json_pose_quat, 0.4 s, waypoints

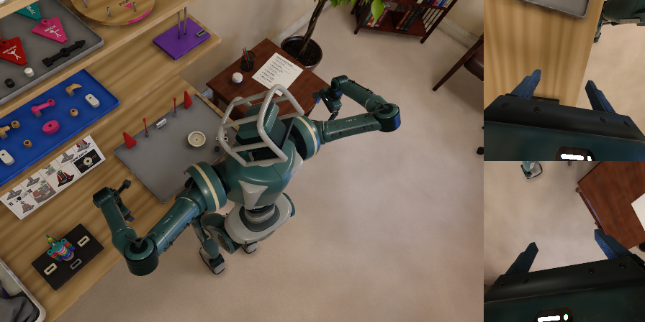R 169 -518 226, 0 0 -100, 99 -17 0, 110. L 203 474 168, 4 -18 -98, -98 -22 0, 87. Base. Camera -331 508 1553, 31 -36 -88, -54 -83 15
{"right": {"position": [0.169, -0.518, 0.226], "rotation": [0.001, 0.766, 0.643, 0.001], "gripper": 0.110}, "left": {"position": [0.203, 0.474, 0.168], "rotation": [0.061, 0.777, -0.623, 0.073], "gripper": 0.087}, "base": [0.000, 0.000, 0.000]}

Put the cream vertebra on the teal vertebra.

{"left": {"position": [0.257, 0.335, 0.144], "rotation": [0.050, 0.657, -0.751, 0.043]}}
